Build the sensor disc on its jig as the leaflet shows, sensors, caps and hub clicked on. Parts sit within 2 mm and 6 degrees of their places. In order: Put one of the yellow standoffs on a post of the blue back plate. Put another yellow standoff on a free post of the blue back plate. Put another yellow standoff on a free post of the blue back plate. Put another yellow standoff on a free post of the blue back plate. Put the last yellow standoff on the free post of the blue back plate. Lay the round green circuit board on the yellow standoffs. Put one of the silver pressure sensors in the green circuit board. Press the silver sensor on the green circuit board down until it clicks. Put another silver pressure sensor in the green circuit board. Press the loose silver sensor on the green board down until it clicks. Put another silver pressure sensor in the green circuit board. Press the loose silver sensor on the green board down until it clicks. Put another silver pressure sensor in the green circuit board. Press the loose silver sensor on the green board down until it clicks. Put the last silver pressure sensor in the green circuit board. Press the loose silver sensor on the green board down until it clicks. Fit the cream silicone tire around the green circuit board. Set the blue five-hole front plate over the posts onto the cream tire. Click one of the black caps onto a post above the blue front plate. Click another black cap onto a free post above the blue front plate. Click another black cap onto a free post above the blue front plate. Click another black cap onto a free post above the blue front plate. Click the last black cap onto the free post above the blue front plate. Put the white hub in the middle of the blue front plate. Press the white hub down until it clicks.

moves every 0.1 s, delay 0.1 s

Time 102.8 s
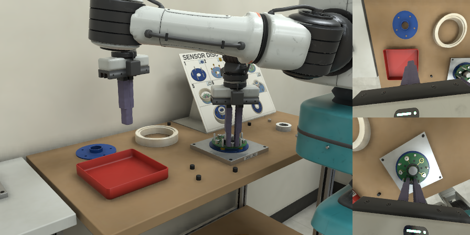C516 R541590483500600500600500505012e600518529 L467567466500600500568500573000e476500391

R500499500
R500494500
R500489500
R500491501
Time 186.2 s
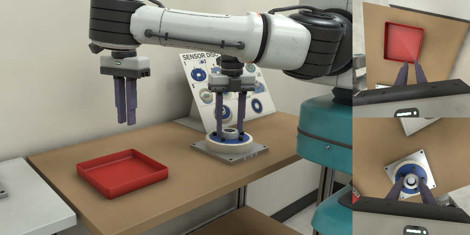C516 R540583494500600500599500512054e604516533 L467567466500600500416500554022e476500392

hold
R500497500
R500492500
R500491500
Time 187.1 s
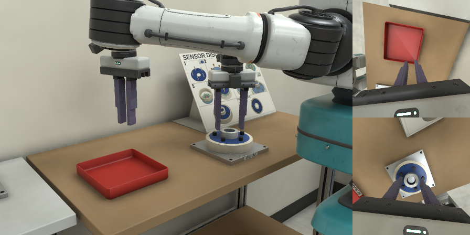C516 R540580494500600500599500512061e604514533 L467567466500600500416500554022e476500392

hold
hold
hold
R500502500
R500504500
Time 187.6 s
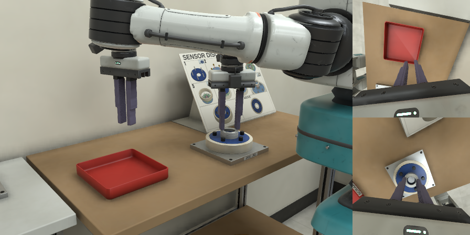C516 R540580494500600500599500512036e604514533 L467567466500600500416500554022e476500392

R500504500
R500502500
hold
hold
R500506500
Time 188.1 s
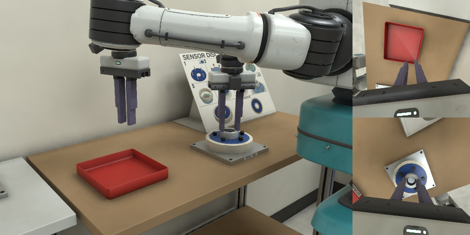C516 R540581494500600500599500512036e604515533 L467567466500600500416500554022e476500392

R500510500
R500513500
R501516500
R500516500
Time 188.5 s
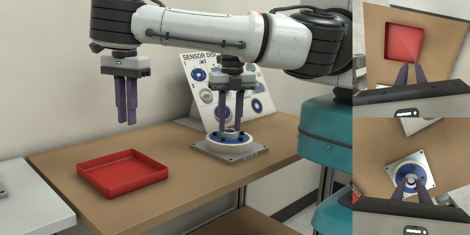C516 R540582494500600500599500512036e604515533 L467567466500600500416500554022e476500392

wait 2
R500508500
R501500499
R504488495
R508475490500500500540
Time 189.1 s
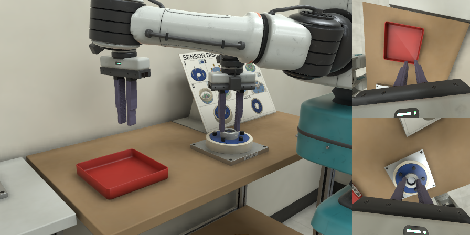C516 R540582494500600500599500512036e604515533 L467567466500600500416500554022e476500392

R512465485500500500540
R516461481500500500540
R518460479500500500540
R517462479500500500540
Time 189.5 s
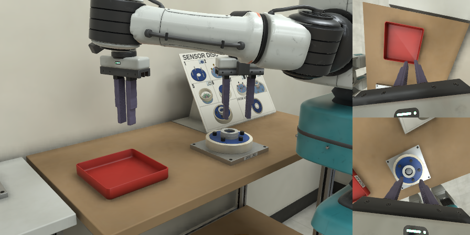C516 R545568488500600500599500512066e605508533 L467567466500600500416500554022e476500392

R513472484500499499528
R508483490
R504492495
hold
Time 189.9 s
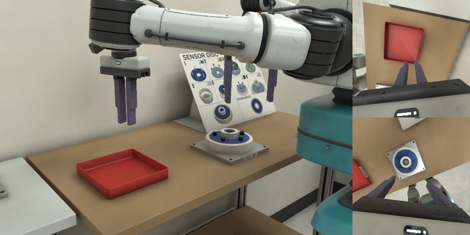C516 R551555481500600501599500512110e604501532 L467567466500600500416500554022e476500392

hold
hold
hold
hold
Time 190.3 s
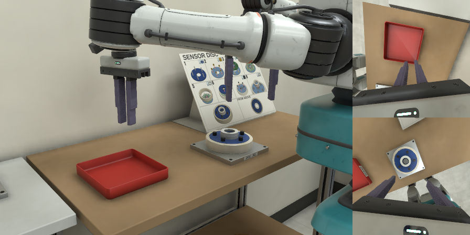C516 R551555480500600500599500512110e604501532 L467567466500600500416500554022e476500392

hold
hold
hold
hold
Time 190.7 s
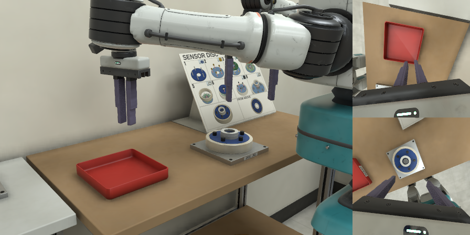C516 R551555480500600500599500512110e604501532 L467567466500600500416500554022e476500392

done
